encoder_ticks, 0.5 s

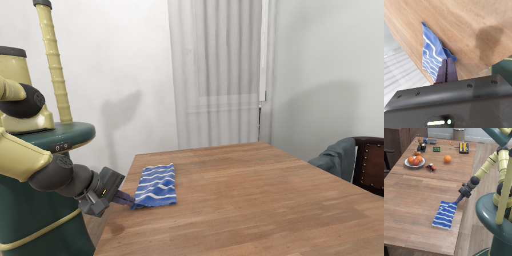R joints 44 74 43 128 19 2 -38, 418 113 31, 5 70 -71, -5 -71 -71, 2. Torso joints 680. Camera 847 -145 339, -57 80 -21, 82 57 -5
2552,2888,2542,3502,2266,2069,1615,2,680

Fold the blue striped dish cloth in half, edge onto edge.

2554,2903,2535,3495,2258,2067,1609,3,680
